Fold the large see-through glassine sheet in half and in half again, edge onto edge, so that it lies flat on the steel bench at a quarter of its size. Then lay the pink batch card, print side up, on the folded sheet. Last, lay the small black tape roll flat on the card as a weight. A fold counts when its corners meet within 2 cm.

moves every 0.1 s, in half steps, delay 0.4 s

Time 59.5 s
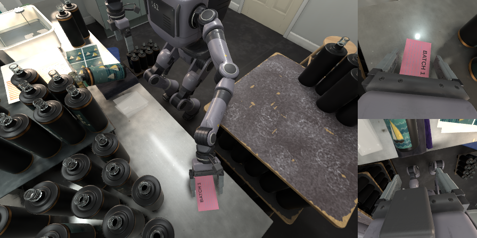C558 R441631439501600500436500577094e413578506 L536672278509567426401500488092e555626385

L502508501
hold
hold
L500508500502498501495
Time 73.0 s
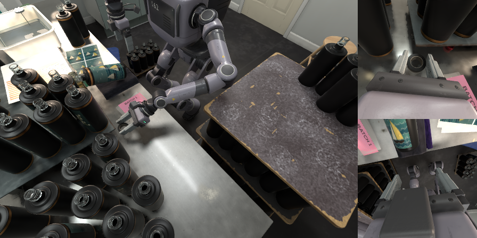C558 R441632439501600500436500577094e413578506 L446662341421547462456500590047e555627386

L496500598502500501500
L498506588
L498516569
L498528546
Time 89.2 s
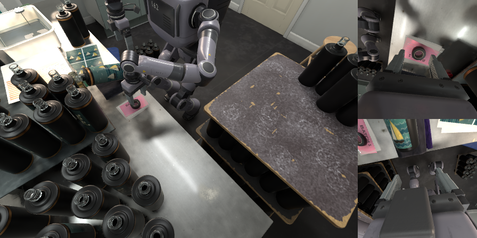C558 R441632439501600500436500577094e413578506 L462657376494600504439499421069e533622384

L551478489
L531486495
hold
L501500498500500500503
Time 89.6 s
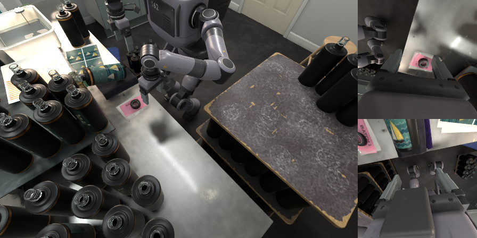C558 R441631439501600500436500577094e413578506 L481648373494600504439499421078e550617384

hold
L500500500
hold
hold
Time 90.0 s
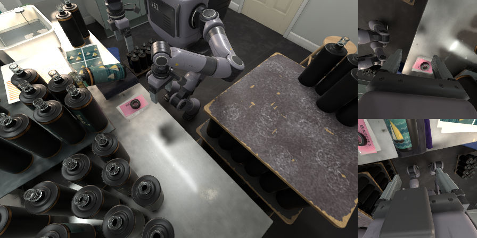C558 R441631439501600500436500577094e413578506 L489644372494600504439499421078e557616384

hold
hold
hold
hold
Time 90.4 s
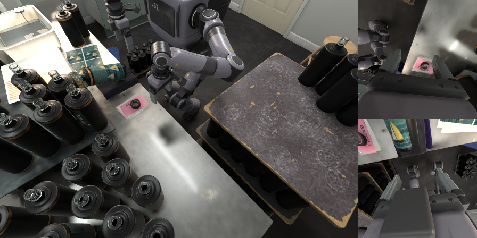C558 R441632439501600500436500577094e413578506 L489644371494600504439499421081e557616384

hold
hold
hold
hold
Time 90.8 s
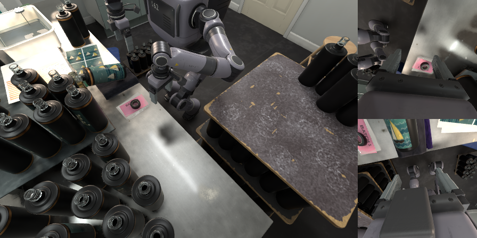C558 R441632439501600500436500577094e413578506 L489644371494600504439499421081e557616384

hold
hold
hold
hold
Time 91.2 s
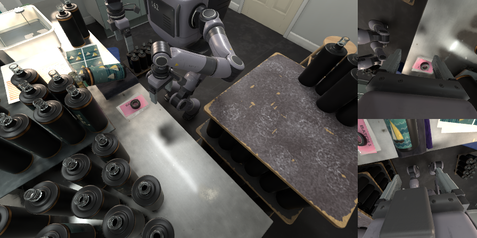C558 R441632439501600500436500577094e413578506 L489644371494600504439499421081e557616384

done
